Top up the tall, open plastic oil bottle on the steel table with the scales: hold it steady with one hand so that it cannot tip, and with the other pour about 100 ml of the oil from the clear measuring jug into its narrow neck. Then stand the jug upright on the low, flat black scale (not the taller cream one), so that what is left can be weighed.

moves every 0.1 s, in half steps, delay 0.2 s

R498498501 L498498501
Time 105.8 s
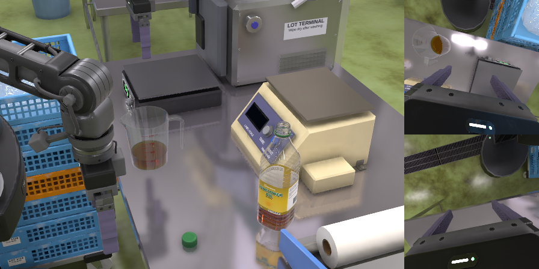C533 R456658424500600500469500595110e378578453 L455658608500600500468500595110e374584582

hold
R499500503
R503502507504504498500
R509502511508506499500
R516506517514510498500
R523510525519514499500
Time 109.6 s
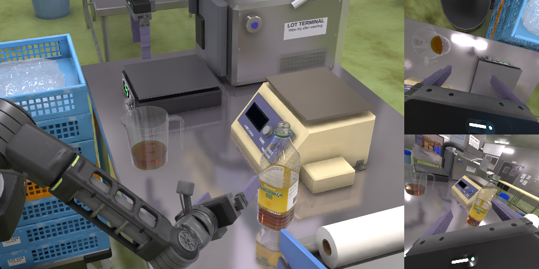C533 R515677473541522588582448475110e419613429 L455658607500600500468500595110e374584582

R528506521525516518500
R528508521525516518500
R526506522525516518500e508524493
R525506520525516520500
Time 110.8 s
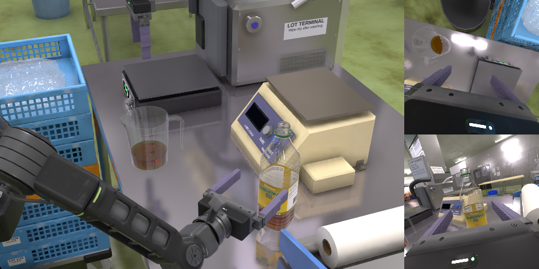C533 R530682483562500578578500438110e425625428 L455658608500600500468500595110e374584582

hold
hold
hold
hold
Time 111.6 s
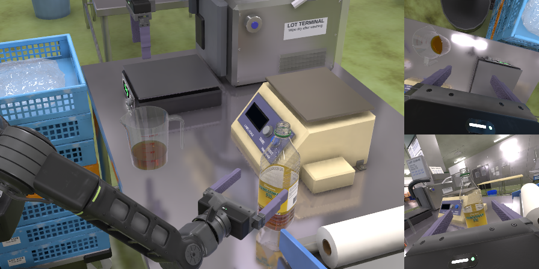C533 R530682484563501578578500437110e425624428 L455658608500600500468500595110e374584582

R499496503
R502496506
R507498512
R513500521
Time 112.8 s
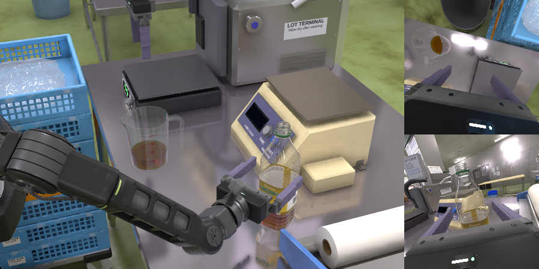C533 R541682496562500578578500438110e431629433 L455658608500600500468500595110e374584582

R509498516
R501498508500500500496
R499496503
hold
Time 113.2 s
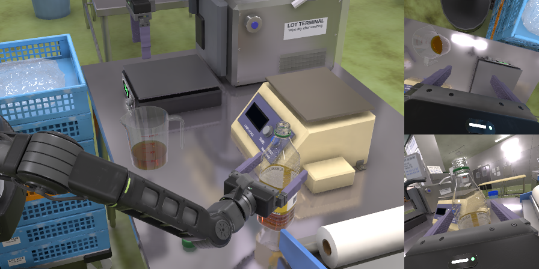C533 R544682501562500578578500438101e434632436 L455658608500600500468500595110e374584582

R498498501500500500496
hold
R498498501500500500496
hold
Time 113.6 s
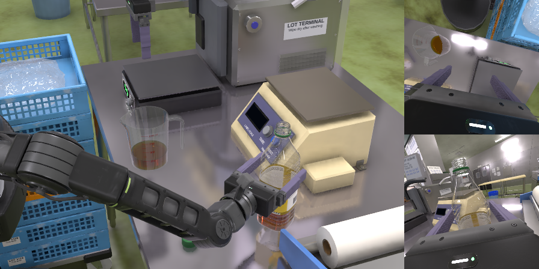C533 R544682501562500578578500438097e434632436 L455658608500600500468500595110e374584582

R496498502500500500496
hold
R498496501499500498496
hold
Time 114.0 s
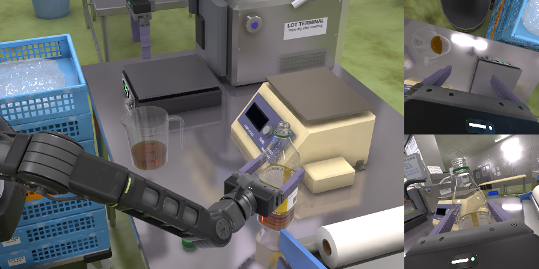C533 R544682501562500579579500438089e434632436 L455658608500600500468500595110e374584582

R498498501500500500496
hold
R496498502500500500496
hold
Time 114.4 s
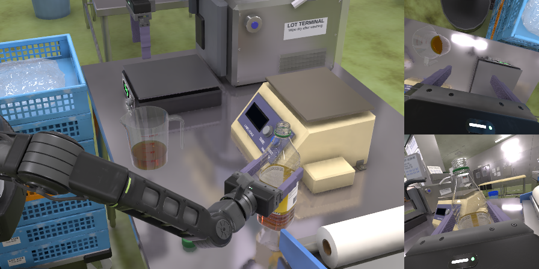C533 R544682501562500578578500438081e434632436 L455658608500600500468500595110e374584582

R498498501500500500496
hold
R498498501500500500496
hold
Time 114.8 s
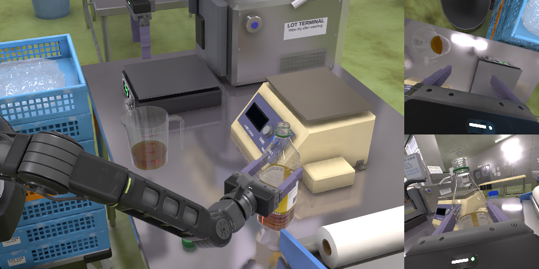C533 R544682501562500579579500438079e434632436 L455658608500600500468500595110e374584582

hold
L497500499
L497502499497498499500
L497508497496496500500
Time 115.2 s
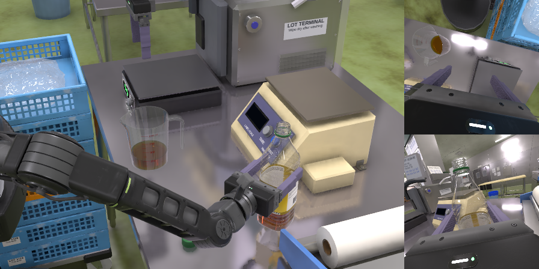C533 R544682501562500579579500438078e434632436 L455658608500600500468500595110e374584582

L495516493492492501500
L493526488487488501500
L493534483483484500500
L492538481479480502500
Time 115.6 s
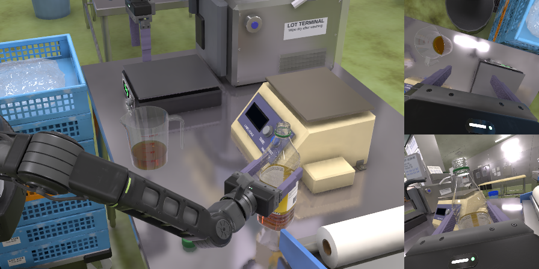C533 R544682501562500579579500438078e434632436 L455661606499600495464504593110e375585583

L493540477477478503500
L494540479477476503500
L494540479478476505500
L495538478479474506500
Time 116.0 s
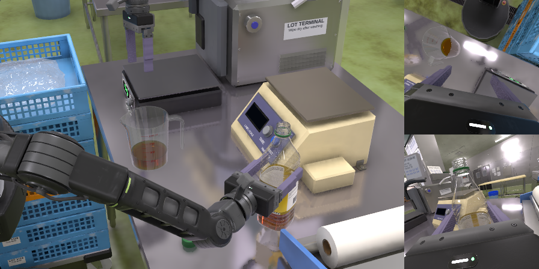C533 R544682501562500579579500438078e434632436 L454670601500598480450517585110e376586585

L495538476479474506500
L497536476479476506500
L497534477479476506500
L497532477480476508500
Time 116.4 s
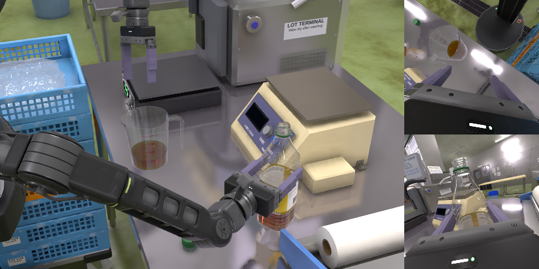C533 R544682501562500579579500438078e434632436 L453679596500593464433527569110e379588588

L497530477480476508500
L499528477480476510500
L499528477480476510500
L499528477480478510500
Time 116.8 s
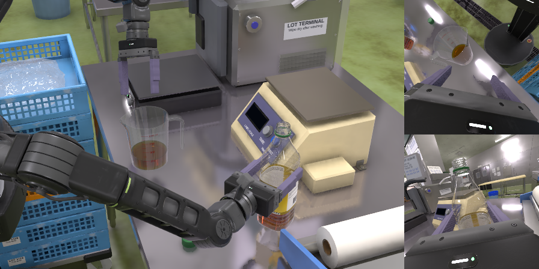C533 R544682501562500579579500438078e434632436 L453686591502587450420531551110e382591591

L500524478479478511500
L503522480479478511500
L502522478479478513500e512520523
L502522478479478513500e506520532
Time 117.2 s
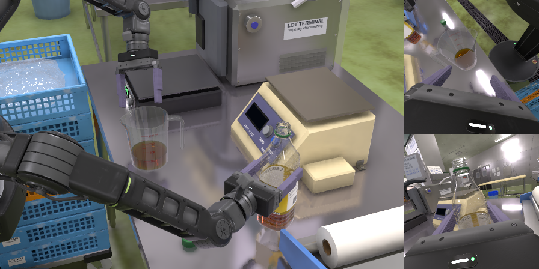C533 R544682501562500579579500438078e434632436 L454692586504578438410530531110e386595593

L501520480479478513500e504520531
L503518480479478511500e506522526
L503518480479478511500e506522526
L503518480479478513500e505524528
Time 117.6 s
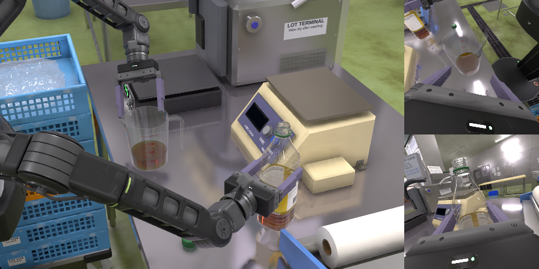C533 R544682501562500579579500438078e434632436 L454697581509568427403523510110e388600599

L504516479479480513500e506524526
L505512481479480513500e506526526
L505512481479480513500e502524527
L503510481479480511500
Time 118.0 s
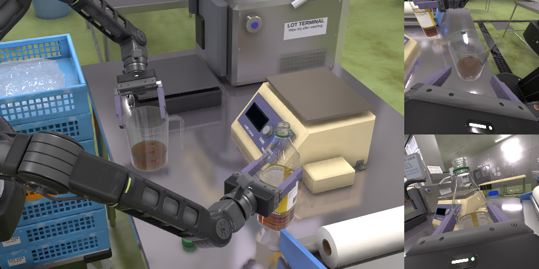C533 R544682501562500579579500438078e434632436 L456701576515556419401514492110e389605605

L504508483482484509500
L504506488488488507500
L501502493491490504500
L498502496494494502500
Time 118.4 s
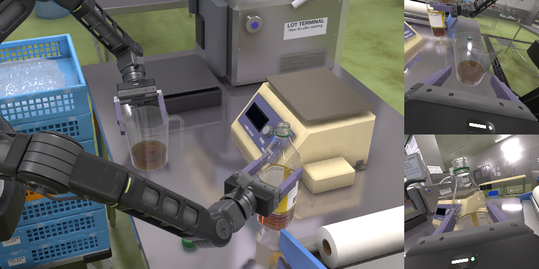C533 R544682501562500579579500438078e434632436 L457704572521546414403503477110e390609609

hold
L498500501498500501500
L498498501
hold
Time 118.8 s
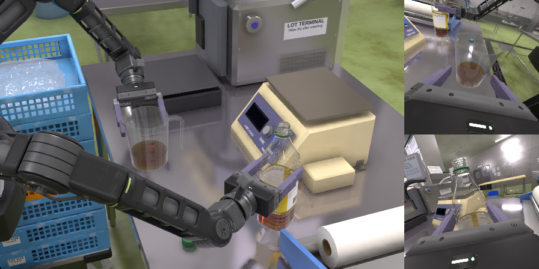C533 R544682501562500579579500438078e434632436 L457704571524544413404500473110e390610610

hold
hold
hold
hold
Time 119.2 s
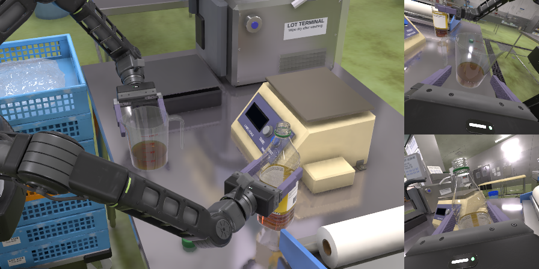C533 R544682501562500579579500438078e434632436 L457704571524543413404500473110e390610610

L496498502
hold
hold
hold
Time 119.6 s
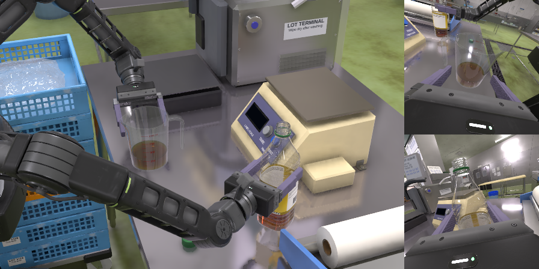C533 R544682501562500579579500438078e434632436 L457704571524543413404500473110e390610610

hold
L499500498
L500502494
L500506489
